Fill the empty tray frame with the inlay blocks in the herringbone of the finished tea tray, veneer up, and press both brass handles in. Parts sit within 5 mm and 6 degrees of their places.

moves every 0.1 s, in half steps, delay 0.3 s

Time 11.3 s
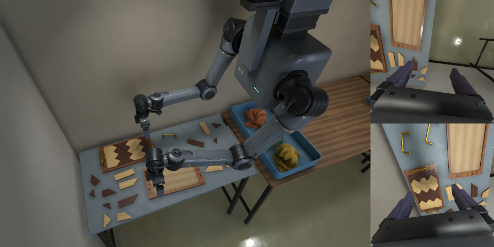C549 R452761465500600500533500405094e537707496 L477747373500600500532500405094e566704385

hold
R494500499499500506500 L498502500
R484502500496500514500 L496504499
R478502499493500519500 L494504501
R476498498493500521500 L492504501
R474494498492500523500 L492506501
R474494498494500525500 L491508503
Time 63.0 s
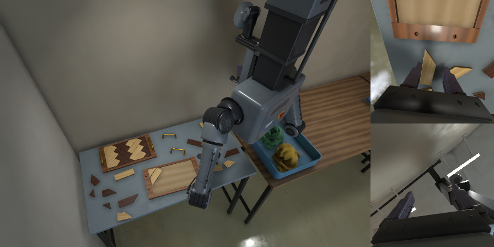C549 R591684534479402504431512429094e669751470 L553816442500600500484500599052e520742360

L500516500
L498510500
hold
hold
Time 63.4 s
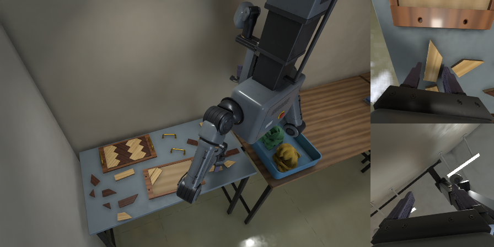C549 R592684534479402503431512429094e669751470 L558820441500600500485500599052e513743366

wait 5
L500502500
L502504500
L504506503
L503506505
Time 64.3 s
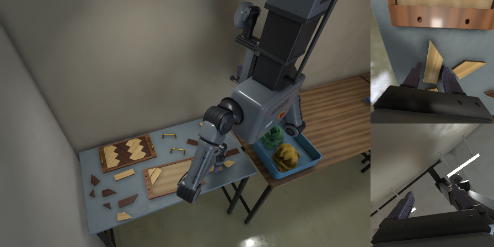C549 R591684534479402503431512429094e669751470 L558821441500600500485500599052e513743366

L504508503
L504508501
L502506500
L500504500
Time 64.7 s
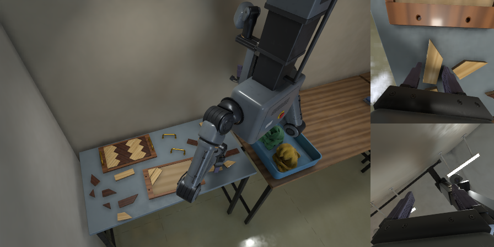C549 R591684534479402503431512429094e669751470 L559822442500600500485500599052e513744367

hold
hold
hold
hold
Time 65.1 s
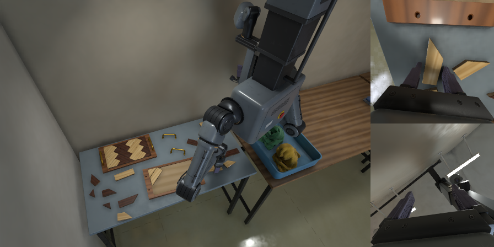C549 R591684534479402503431512429094e669751470 L559823442500600500485500599052e512744368

hold
L500500500500500500497
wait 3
L500500500500500500497
hold
L500500500500500500497
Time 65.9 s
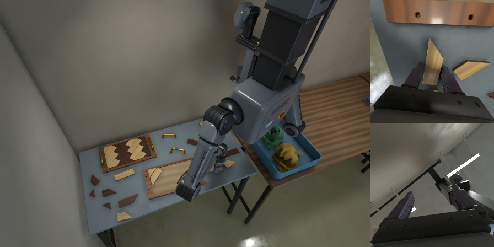C549 R591684534479402503431512429094e669751470 L559824442500600500485500599049e512744368

hold
L500500500500500500497
hold
L500500500500500500497
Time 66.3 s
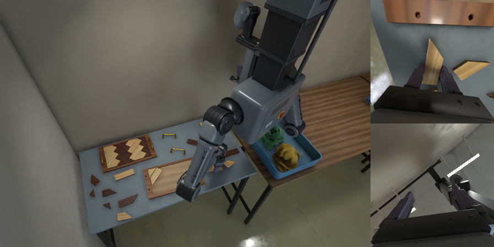C549 R591684534479402503431512429094e669751470 L559824442500600500485500599043e512744368

hold
L500500500500500500497
hold
L500500500500500500497
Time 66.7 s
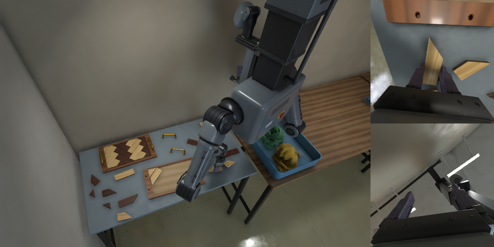C549 R591684534479402503431512429094e669751470 L559824442500600500485500599038e512744368

L500500500500500500497
L500500500500500500497
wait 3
Le509500493
hold
Le509502495
hold
Le510502500
L500498500
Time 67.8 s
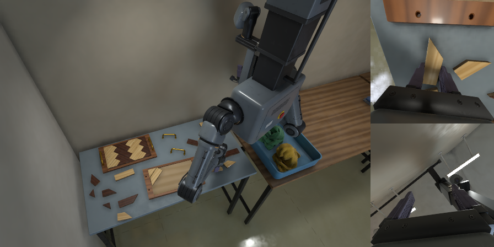C549 R592684534479402503431512429094e669751470 L559824442500600500485500599038e514744367

L502494500
L498486502
L496478501
L484468498500496500500
